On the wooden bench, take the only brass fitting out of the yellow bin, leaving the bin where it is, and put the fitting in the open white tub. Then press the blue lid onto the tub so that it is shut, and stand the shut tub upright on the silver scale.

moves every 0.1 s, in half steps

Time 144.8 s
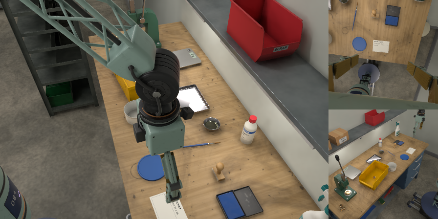C545 R500673357500600500531500405176e412509362

R500500500500500500496
R496504515500498500500
R492508538500494500489
R489514568500488500500
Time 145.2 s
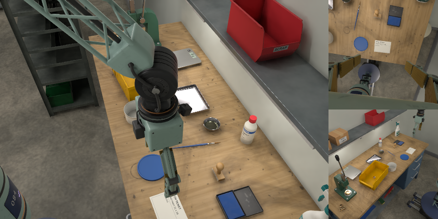C545 R499674363500600500534500406165e412509364

R485518592500484500493
R484522606500482500500
R481522610500480500494
R480522608503480501500
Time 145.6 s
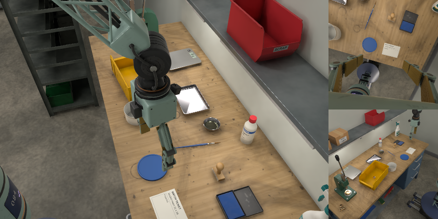C545 R495678385500600498546498411152e412510374

R481524610504480500493
R481524610504482500500
R481524610504482500493
R481522610504480500500
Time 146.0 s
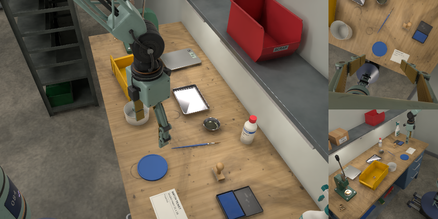C545 R490683408501600498558498419137e413512386

R481522610505480502493
R481522610505480502500
R481526610504482500494
R481524610504482500500
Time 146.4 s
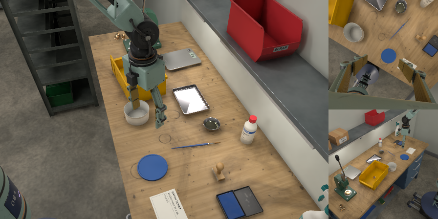C545 R486688432500600498569498428123e414515400

R481522610504480500493
R483524609505480502500
R482524612505480502493
R482524612504480500500
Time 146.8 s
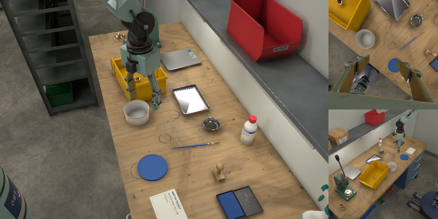C545 R482693452500600498578499437109e415519414

R481524610504482500493
R481524610504482500500
R483524609505480502494
R482522612504480500500
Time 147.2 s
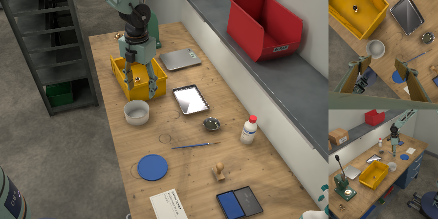C545 R477698478500600498587499451095e415526428

R482524612504482500493
R481524610504482500500
R483524609504480500493
R483524609504480500500
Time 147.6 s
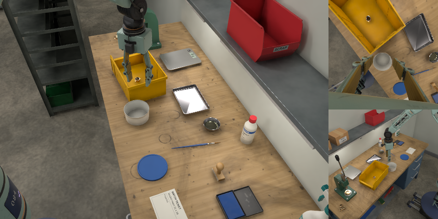C545 R473703501500600498593499464081e415533443

R484522611504480500493
R484524611504482500500
R482526612504482500494
R483530609506480499500
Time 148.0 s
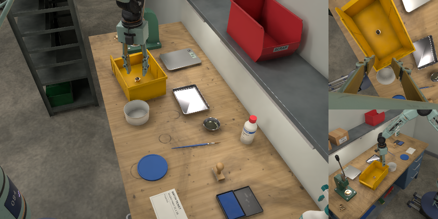C545 R468708525500600498597500477067e413543458

R482534607506480499494
R485542604504482500500
R485554599504484500500
R489566581504486500500
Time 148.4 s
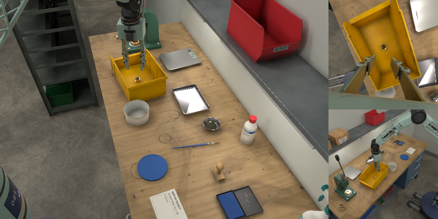C545 R464718546499600498599501490061e412556472

R492570560505488497500
R496564538
R499550516506498499503
R502530504
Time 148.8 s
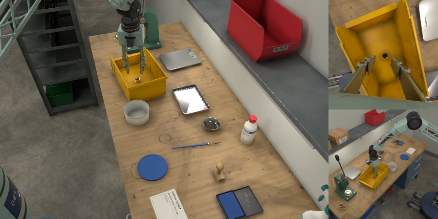C545 R463730553500600499600500494064e413567481

R504512498504500500496
R502502499
hold
hold
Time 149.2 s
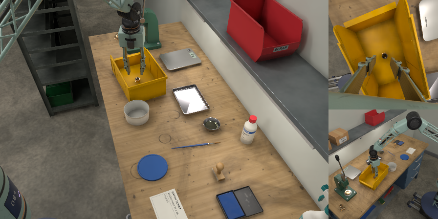C545 R463731553500600500600500494058e414568480

hold
R504518503
R508540507
R510558506
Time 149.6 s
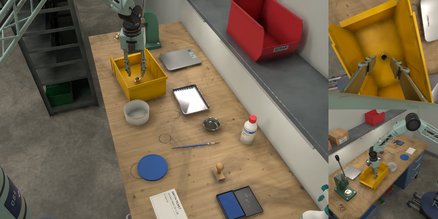C545 R464737554499600500600501494058e415571482

R507558505
R504546504
R501534502
R499516498
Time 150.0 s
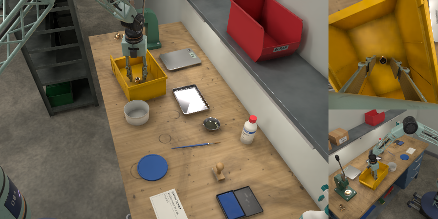C545 R465745555499600500600501494058e418578485

hold
R500500500
R500500500499500498460
R500500500500500500460
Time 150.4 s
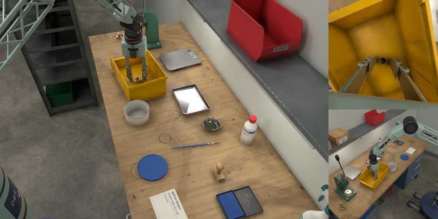C545 R465746554500600500600500494056e418578485

R500500500500500500460
R502500499500500500460
R501500502500500500464
hold
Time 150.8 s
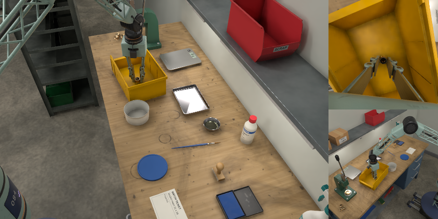C545 R465746554500600500600500494030e418578485

hold
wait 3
R499478498
R499450498
R499416494
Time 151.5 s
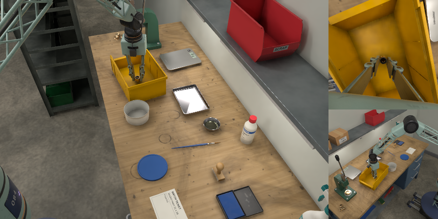C545 R465741554500600500600500494029e417575484

R500400487
R500396469
R501400453
R503414434
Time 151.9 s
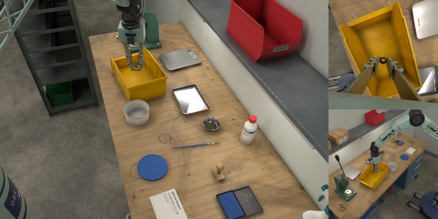C545 R465722550501600501600499494029e413558474

R504428418
R505448402
R504466395
R506482390
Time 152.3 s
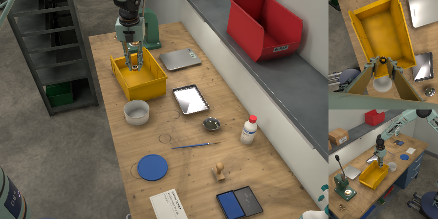C545 R466708529501600502600499494029e411543460

R504494386
R504502386
R505508388
R503516389
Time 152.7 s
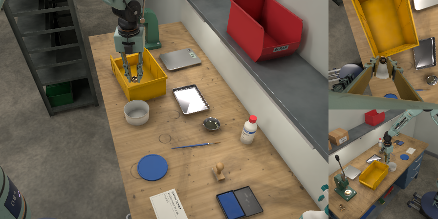C545 R467708505500600502600500494029e413535447

R504526395
R503540411
R503550434
R501550462
